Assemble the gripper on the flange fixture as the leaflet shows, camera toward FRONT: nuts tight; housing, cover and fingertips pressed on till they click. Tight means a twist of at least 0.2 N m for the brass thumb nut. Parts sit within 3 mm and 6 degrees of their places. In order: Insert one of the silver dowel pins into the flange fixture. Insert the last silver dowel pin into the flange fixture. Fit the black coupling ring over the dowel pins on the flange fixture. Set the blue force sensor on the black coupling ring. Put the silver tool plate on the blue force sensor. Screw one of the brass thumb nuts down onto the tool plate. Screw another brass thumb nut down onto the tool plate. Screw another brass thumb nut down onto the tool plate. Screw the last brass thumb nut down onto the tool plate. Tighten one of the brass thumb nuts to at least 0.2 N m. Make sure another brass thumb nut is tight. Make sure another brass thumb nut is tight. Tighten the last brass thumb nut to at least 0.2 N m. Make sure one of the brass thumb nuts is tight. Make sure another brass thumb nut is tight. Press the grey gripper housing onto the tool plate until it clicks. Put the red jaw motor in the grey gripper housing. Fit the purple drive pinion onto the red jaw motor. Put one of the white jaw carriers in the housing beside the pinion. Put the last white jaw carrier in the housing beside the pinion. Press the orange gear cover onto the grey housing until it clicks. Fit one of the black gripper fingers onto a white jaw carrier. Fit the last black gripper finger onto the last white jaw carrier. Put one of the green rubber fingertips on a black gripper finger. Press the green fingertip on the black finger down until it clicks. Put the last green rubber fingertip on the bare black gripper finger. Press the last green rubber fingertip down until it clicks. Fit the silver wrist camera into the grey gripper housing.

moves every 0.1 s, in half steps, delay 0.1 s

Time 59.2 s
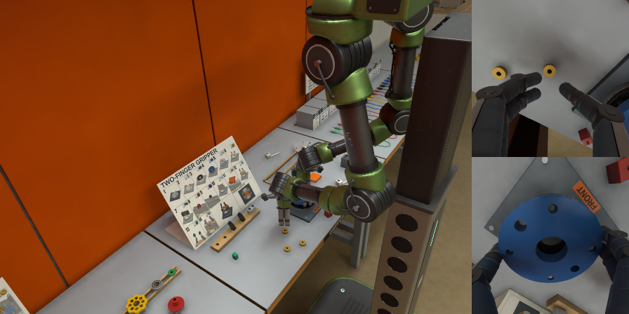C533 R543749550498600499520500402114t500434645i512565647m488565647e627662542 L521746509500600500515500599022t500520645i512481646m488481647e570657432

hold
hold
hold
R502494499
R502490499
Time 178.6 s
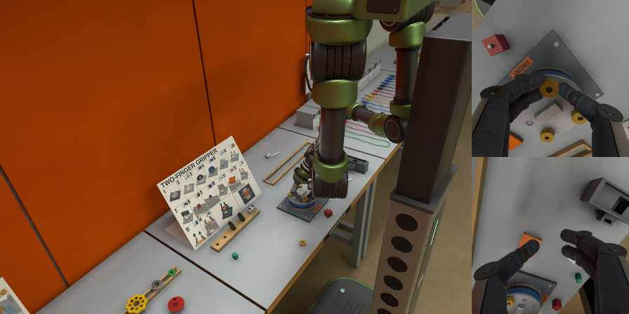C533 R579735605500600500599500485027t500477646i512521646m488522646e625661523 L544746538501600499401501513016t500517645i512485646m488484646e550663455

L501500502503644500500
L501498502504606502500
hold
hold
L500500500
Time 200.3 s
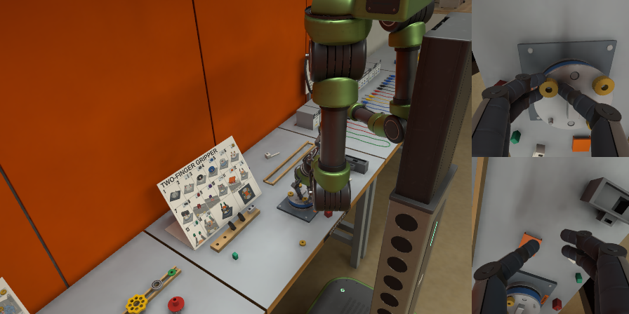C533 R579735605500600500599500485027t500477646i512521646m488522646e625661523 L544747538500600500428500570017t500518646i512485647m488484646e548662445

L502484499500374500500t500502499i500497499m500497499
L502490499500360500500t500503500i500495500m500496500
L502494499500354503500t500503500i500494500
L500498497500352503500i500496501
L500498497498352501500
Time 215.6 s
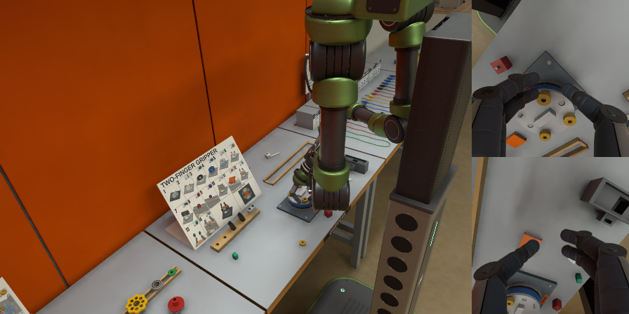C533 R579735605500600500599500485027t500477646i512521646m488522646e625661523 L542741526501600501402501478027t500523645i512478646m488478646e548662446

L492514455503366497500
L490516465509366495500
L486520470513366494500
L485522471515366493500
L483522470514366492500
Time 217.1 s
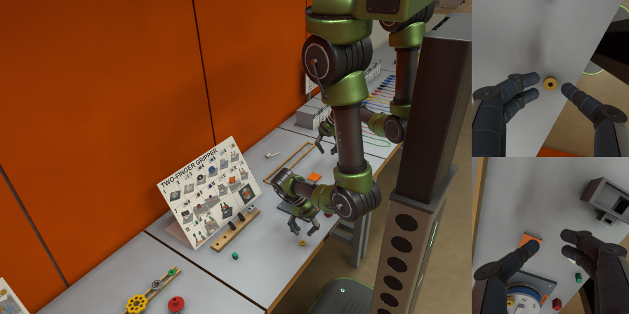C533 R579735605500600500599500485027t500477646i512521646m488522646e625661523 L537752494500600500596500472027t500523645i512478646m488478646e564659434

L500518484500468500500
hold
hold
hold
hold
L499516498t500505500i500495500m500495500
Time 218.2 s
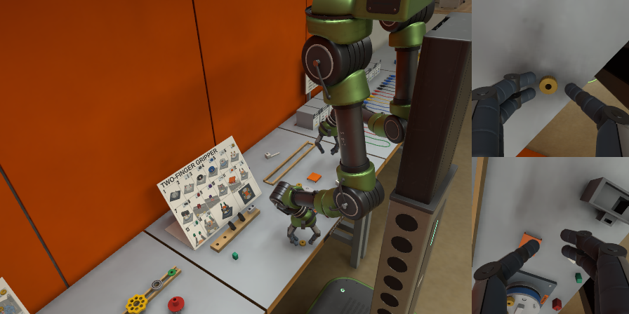C533 R579735605500600500599500485027t500477646i512521646m488522646e625661523 L536761492500600500599500485037t500528645i512473646m488474646e564660437

hold
L500502500500500500500
hold
hold
Lt500495500i500504500m500504500
hold
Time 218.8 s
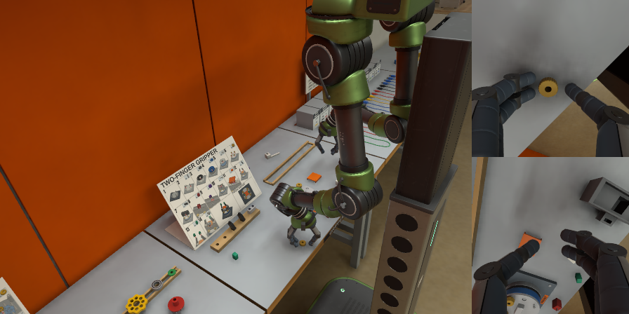C533 R579735605500600500599500485027t500477646i512521646m488522646e625661523 L536761492500600500599500485037t500528645i512473646m488473646e564660437

Lm500504500
Lt500495500i500504500m500504500
Li500504500m500504500
Lt500495500i500504500m500504500
Lt500495500i500504500m500504500
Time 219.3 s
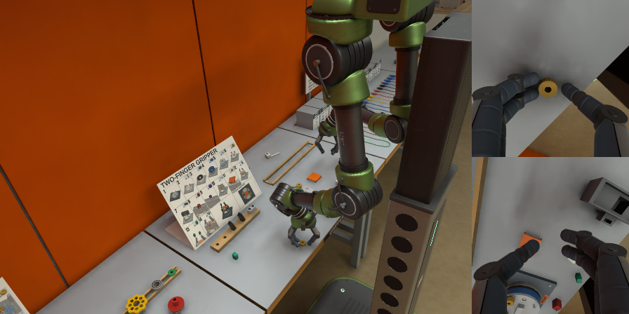C533 R579735605500600500599500485027t500477646i512521646m488522646e625661523 L536761492500600500599500485026t500522645i512479646m488479646e564660437

Li500504500m500504500
Lt500495500i500504500m500504500
Lt500495500i500504500m500504500
Lt500501500i500504500m500499500
Lt500497499i500501499m500502499
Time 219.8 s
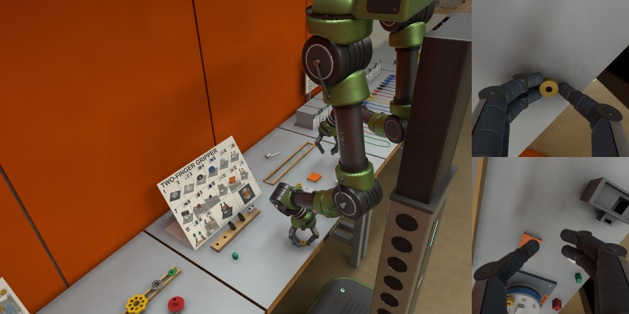C533 R579735605500600500599500485027t500477646i512521646m488522646e625661523 L536761492500600500599500485018t500518646i512483647m488483647e564660437

Lt500495498i500503499m500504499
L502496499m500504499
L501490502500498500500m500504499
L506474513500488500500i500504499
L510458535500474500500
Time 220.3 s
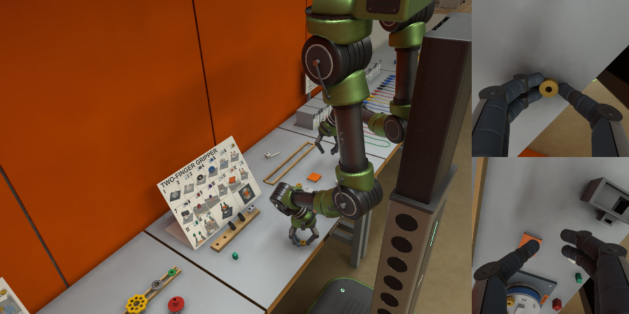C533 R579735605500600500599500485027t500477646i512521646m488522646e625661523 L536760492500600500599500486017t500517645i512483646m488483647e564660437

L521442568501450502500
L531434599501428502500
L540430622500408500500
L546432640502396499500
L549436650502386499500
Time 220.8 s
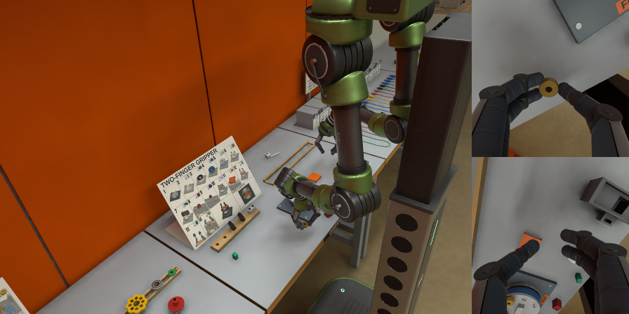C533 R579735605500600500599500485027t500477646i512521646m488522646e625661523 L541748511498600499594502533017t500517645i512483646m488483647e560660433

L552442656503384497500
L553450655503384497500
L552462648506390498500
L547478632506402498500
L541494611507418499500
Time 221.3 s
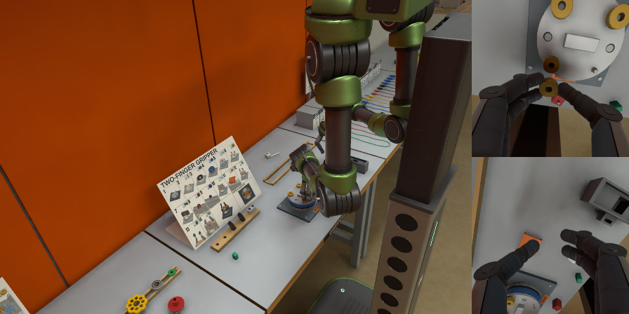C533 R579735605500600500599500485027t500477646i512521646m488522646e625661523 L551739540500600498545502589017t500517645i512484646m488483647e551662442

L528510580504442499500
L520522551504464499500
L510520525
L505512509503492500500
hold
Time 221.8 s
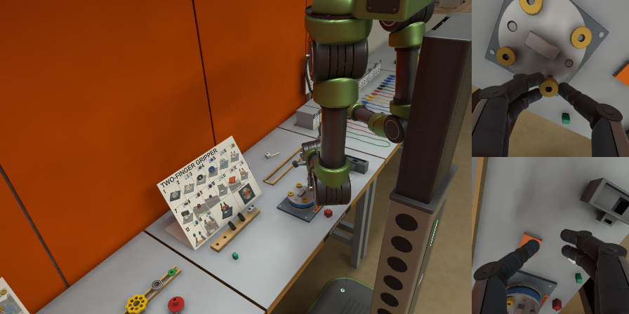C533 R579735605500600500599500485027t500477646i512521646m488522646e625661523 L555742551501600500519500598017t500517645i512484646m488483646e549663451

hold
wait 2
L502500499
L502502499496500501500
L502504499
L500506500
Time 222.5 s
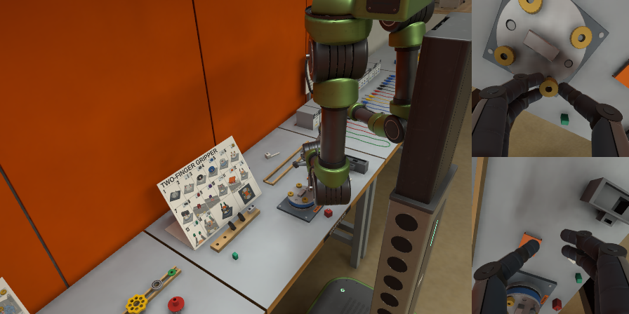C533 R579735605500600500599500485027t500477646i512521646m488522646e625661523 L555743551500600499519501598017t500517645i512484646m488483646e549663452

L500510500
L500512500
L502512499
L502512499
L500510497
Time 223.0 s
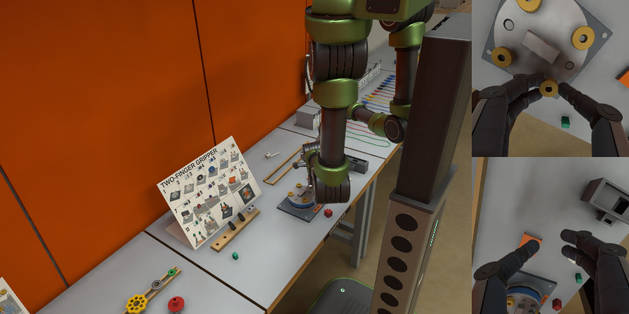C533 R579735605500600500599500485027t500477646i512521646m488522646e625661523 L555745552500600498519502598017t500517645i512484646m488483646e550663453

hold
L500502497
hold
hold
L500500497500532500500t500493498i500506498m500506498
L502500496502564499500m500507498
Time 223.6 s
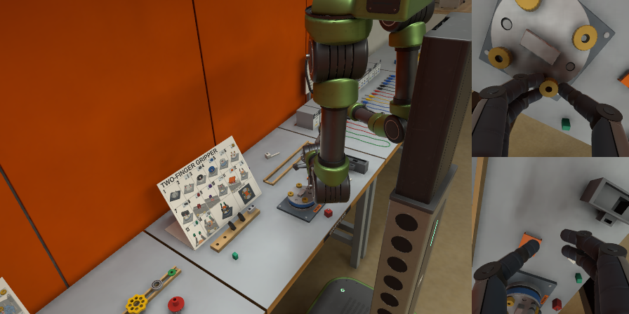C533 R579735605500600500599500485027t500477646i512521646m488522646e625661523 L555746551500600498519502598017t500517645i512484646m488483646e550663453

L502500496504596499500t500492498
L502500496503620497500t500492497
L502500496503638497500m500505498
L503500497500650497500
L502500496500654497500
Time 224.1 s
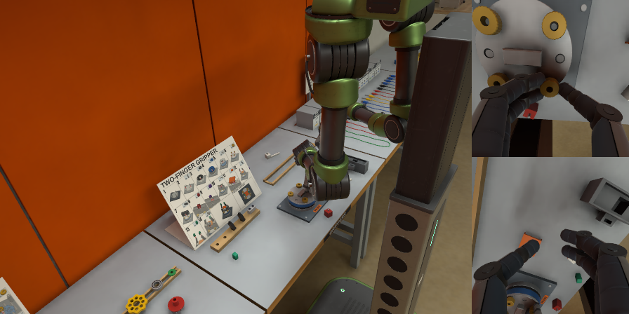C533 R579735605500600500599500485027t500477646i512521646m488522646e625661523 L555746551499600499578501562016t500518645i512485646m488485646e549663460

L502498496500656497500
L502498496499656496500
L500498497497656497500
L499498496496656498500
L499498496497656500500
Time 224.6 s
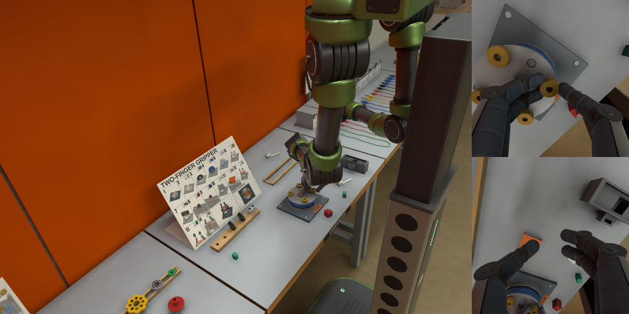C533 R579735605500600500599500485027t500477646i512521646m488522646e625661523 L555746551499600501593501462016t500517645i512485646m488485646e547660478

L499498496497656500500
L499498496497656500500
L497498497497656500500
L497498497498654501500
L499498498498654501500
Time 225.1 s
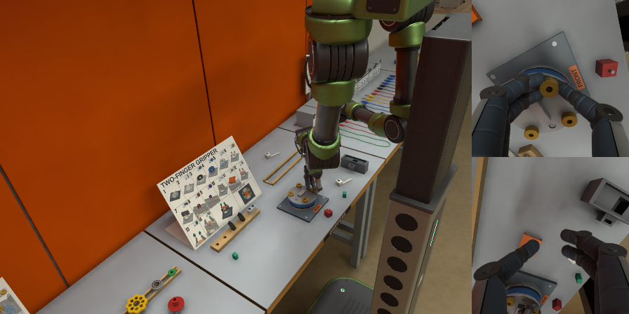C533 R579735605500600500599500485027t500477646i512521646m488522646e625661523 L555746551501600501512501401016t500517645i512485646m488485646e551657488

L499500498500656503500
L499500498500656503500
L499500498500656503500
L499498498500656503500
L499498498500656503500
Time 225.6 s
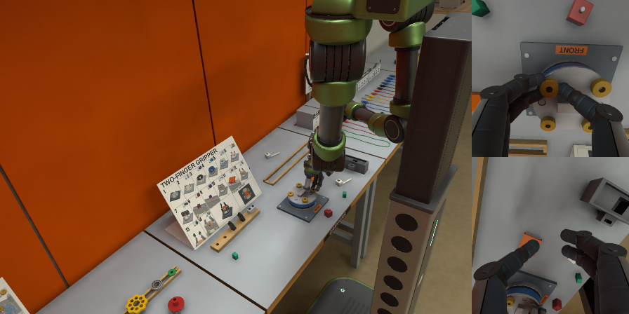C533 R579735605500600500599500485027t500477646i512521646m488522646e625661523 L554746551502600500419501441016t500517645i512485646m488485646e554659480

L500500500501656502500
L500500500501656502500
L500500500503656500500
L502500499504656502500
L502500499504652499500
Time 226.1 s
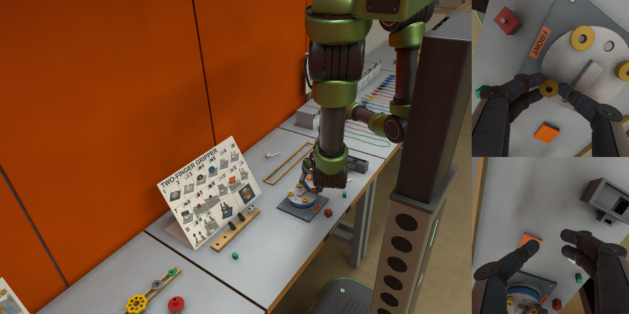C533 R579735605500600500599500485027t500477646i512521646m488522646e625661523 L554746551501600498409502542016t500517645i512485646m488484646e551662463

L502498499504640499500
L502500499504626499500
L502500499506604501500
L502498499506568501500
hold
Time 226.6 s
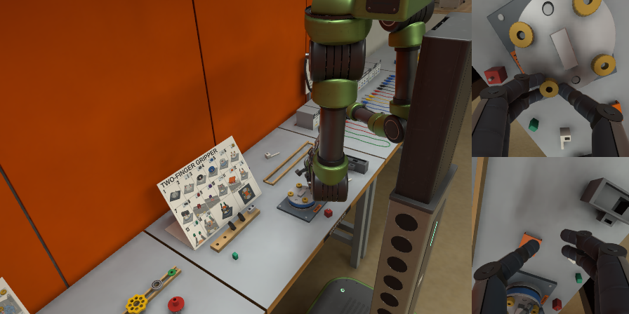C533 R579735605500600500599500485027t500477646i512521646m488522646e625661523 L555746551500600498476501597016t500517645i512485646m488485646e549663453

hold
L499500498502504499500
hold
hold
hold
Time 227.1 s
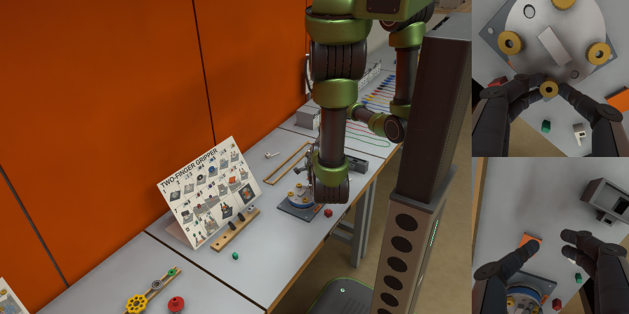C533 R579735605500600500599500485027t500477646i512521646m488522646e625661523 L555746551500600500485500599016t500517645i512485646m488484646e549663452

L500494497500496500500t500493498m500505499
L500490497500486500500t500497499i500502499m500502499
L500486497500458500500t500501500i500499500m500499500
L500484497500426500500t500502500i500498500m500498500
L499486498500396500500t500503500i500496500m500497500
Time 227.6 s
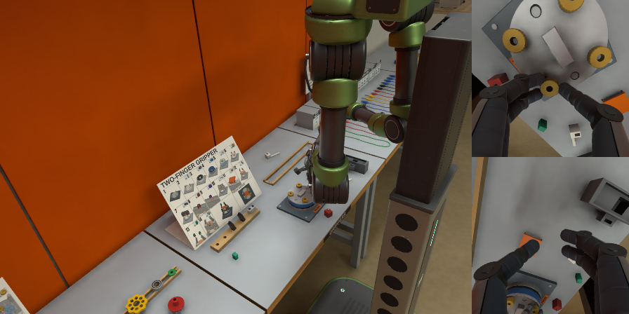C533 R579735605500600500599500485027t500477646i512521646m488522646e625661523 L555745551500600499468501595019t500519645i512484646m488483646e549663453

L499490498501372502500
L499496498501358502500
L498496501501350502500i500498500m500498500
L500498500500348503500t500501500i500498500
L500498500500346503500m500498500
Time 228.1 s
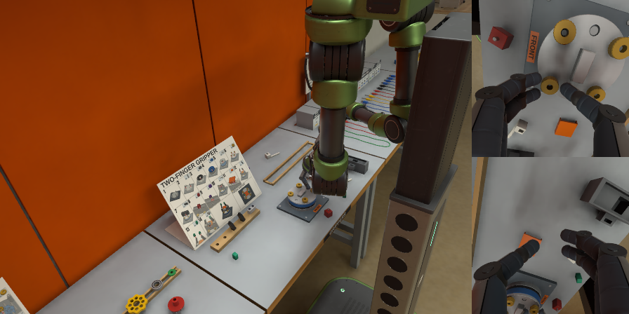C533 R579735605500600500599500485027t500477646i512521646m488522646e625661523 L554744551501600500405501531024t500521645i512480646m488480646e552662465

L500498497497348503500
L502498496498348501500
L502496496497348500500
L502496496497346500500
L502498496499346498500
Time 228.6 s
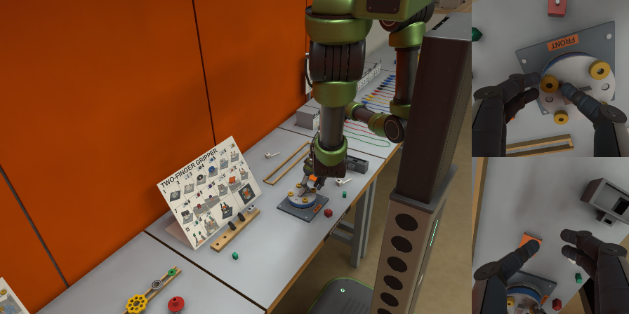C533 R579735605500600500599500485027t500477646i512521646m488522646e625661523 L554744551500600502426501433026t500522645i512479646m488479646e554659481

L503498495503348495500
L503498495506348495500
L503498495499348496500
L502498496492348496500
L500498497492348496500
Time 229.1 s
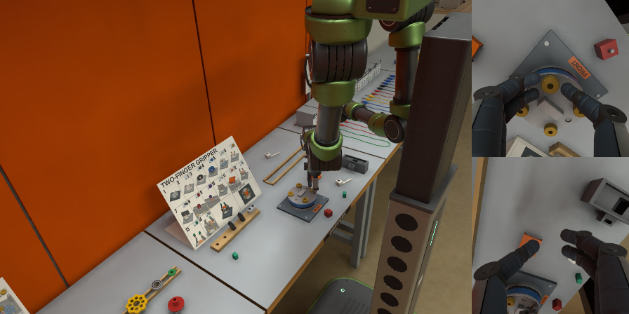C533 R579735605500600500599500485027t500477646i512521646m488522646e625661523 L555744551499600503521503402026t500522645i512479646m488479646e550658485

L502498499495348497500
L502498499497346497500
L503498497499346498500
L502498496500346500500
L502500496502348499500
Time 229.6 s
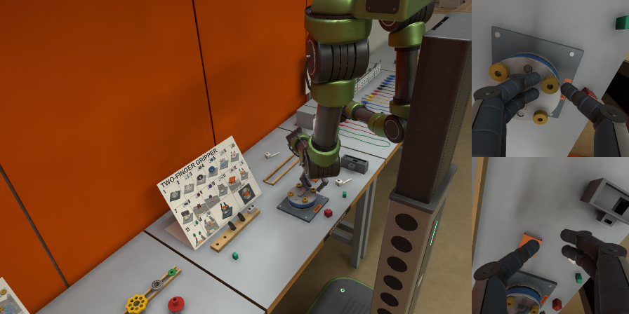C533 R579735605500600500599500485027t500477646i512521646m488522646e625661523 L555744551499600499595501470026t500522645i512479646m488479646e547661475

L500504500502348499500
L500508500503348500500
L498512501503348500500
L500512500503368500500
L501508502504412499500
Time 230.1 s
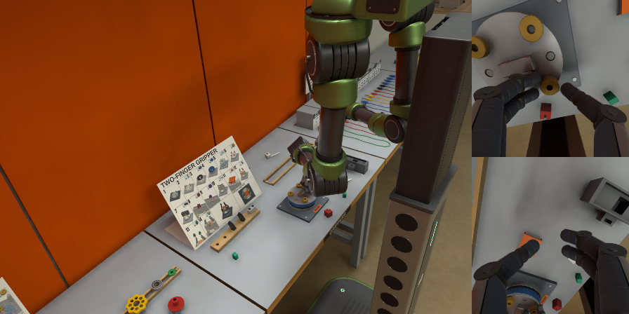C533 R579735605500600500599500485027t500477646i512521646m488522646e625661523 L555746551500600498575501566026t500522645i512479646m488479646e549663459

hold
hold
hold
hold
Lt500497500i500502500m500503500
Lt500495500i500504500m500504500
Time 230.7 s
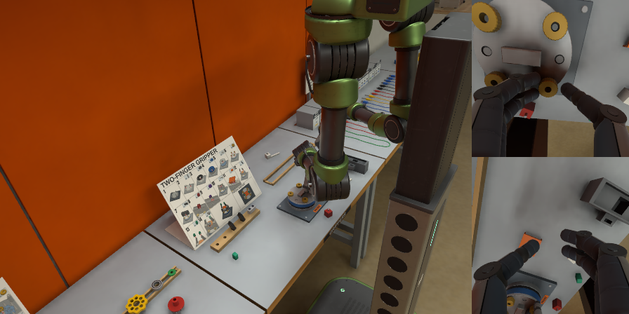C533 R579735605500600500599500485027t500477646i512521646m488522646e625661523 L555746552501600500561500579026t500522645i512479646m488479646e550663456

Lm500504500
Lt500495500i500504500m500504500
Lt500495500i500504500m500502500
Lt500501500i500501500m500499500
L500500497t500497498i500502499m500503499
Lt500494497i500504498m500506498
L500500497501506502500
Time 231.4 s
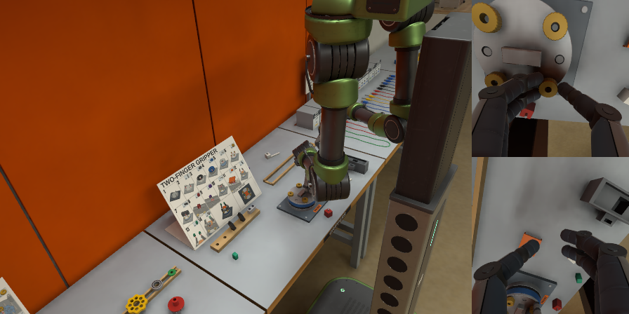C533 R579735605500600500599500485027t500477646i512521646m488522646e625661523 L555746551500600500561500579017t500517645i512483646m488482646e550663456

L500500497500542500500i500503499m500504499
L502500496500588500500
L502500496500626500500m500504499
L502500496500646500500t500493498i500504499
L502498496499652498500t500492498m500505499
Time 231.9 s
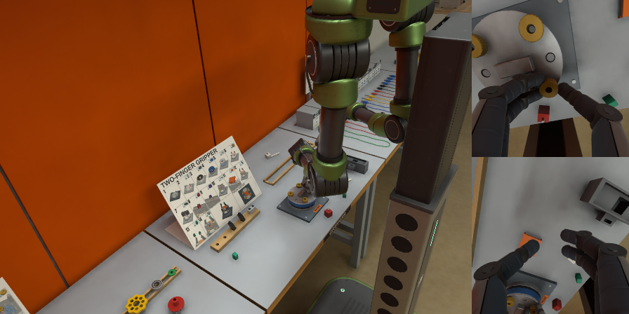C533 R579735605500600500599500485027t500477646i512521646m488522646e625661523 L555746551499600500594501535016t500517645i512484646m488483646e549662464

L502498496499654498500t500491497m500505498
L501498494497654497500i500504499
L499498496497654497500t500492497
L499498496496654498500
L499498496497654500500
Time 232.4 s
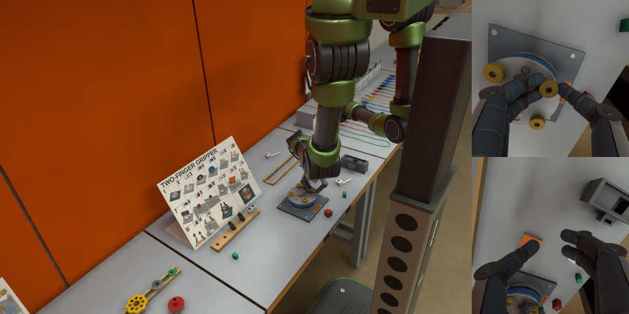C533 R579735605500600500599500485027t500477646i512521646m488522646e625661523 L555746551500600501577501436016t500517645i512484646m488483646e548659481

L499498496497654500500
L497498497497654500500
L497498497498654501500
L499498498498654501500
L499498498498656501500
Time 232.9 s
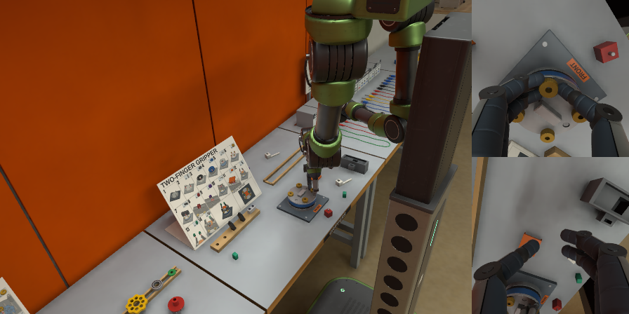C533 R579735605500600500599500485027t500477646i512521646m488522646e625661523 L555746550501600501483501402016t500517645i512484646m488483646e552657488

L497498500498656501500
L497498500500656503500
L497500500501654502500
L500498500501654502500
L500500500501654502500
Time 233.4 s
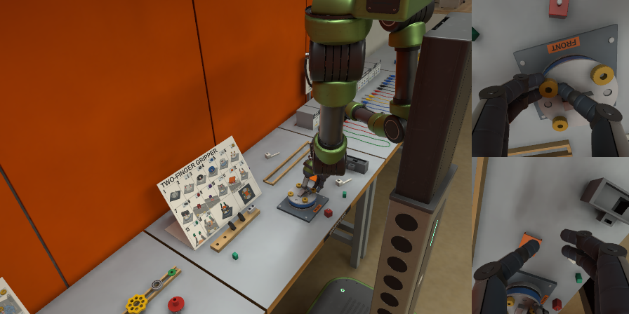C533 R579735605500600500599500485027t500477646i512521646m488522646e625661523 L554746551501600500406501467016t500517645i512484646m488483646e554660477

L500498500501654502500
L500500500501654502500
L503500500503656500500
L503500500503654500500
L502498499504642499500
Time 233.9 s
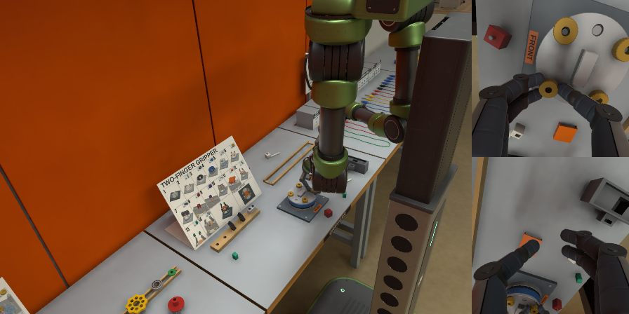C533 R579735605500600500599500485027t500477646i512521646m488522646e625661523 L554747551501600498425502566016t500517645i512484646m488483646e551663461

L502498499504626499500
L502500499504608499500
L502500499504576499500
hold
hold
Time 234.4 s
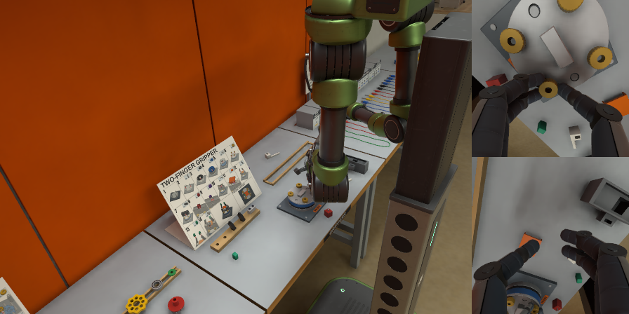C533 R579735605500600500599500485027t500477646i512521646m488522646e625661523 L554746551500600499484501599016t500516645i512484646m488483646e549663453

hold
hold
hold
L500494497500496500500t500496499i500502499m500503499
L500490497500486500500t500501500i500501500m500501500
L502486496500458500500t500502500i500498500m500498500
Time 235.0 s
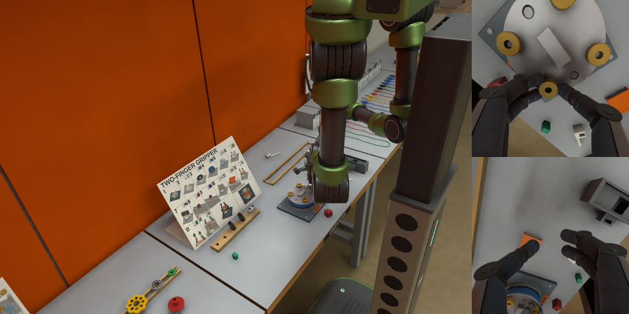C533 R579735605500600500599500485027t500477646i512521646m488522646e625661523 L554746551500600499484501599016t500517645i512484646m488483646e549663453

L500484497500426500500t500502500i500497500m500497500
L500486497501396502500t500502500i500496500m500497500
L499492498501372502500m500499500
L500494500501358502500
L500496503503350503500t500500499
